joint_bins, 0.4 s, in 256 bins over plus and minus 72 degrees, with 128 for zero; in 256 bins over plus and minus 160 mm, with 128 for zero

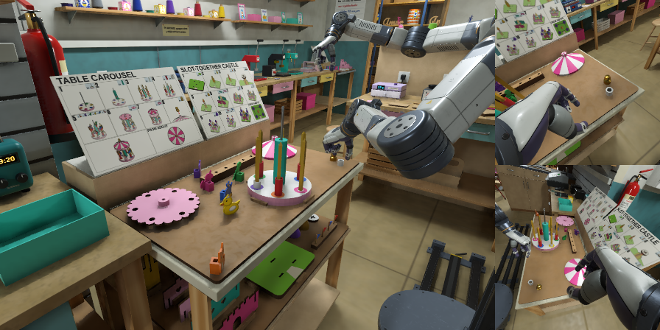R joints 80 29 -59 53 106 -87 -30, 652 -161 363, -33 20 -92, 51 86 1, 21, tips 15 22 124, 15 72 125, 6 43 74, -10 41 66, -21 39 59. L joints 26 49 -58 119 28 -50 62, 448 99 105, -7 -37 -93, -98 20 -1, 22, tips 15 -21 125, 15 -72 126, 6 -44 74, -10 -40 66, -21 -39 59. Torso joints 805. Base. Camera 103 1052 471, 57 -72 -39, -78 -62 0

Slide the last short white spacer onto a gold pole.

128 128 128 128 128 128 128 56 128 128 128 128 128 128 128 128 128 128 128 128 128 128 128 138 102 122 106 126 124 122 57 128 128 128 128 128 128 128 128 128 128 128 128 128 128 128 128 128 128 128
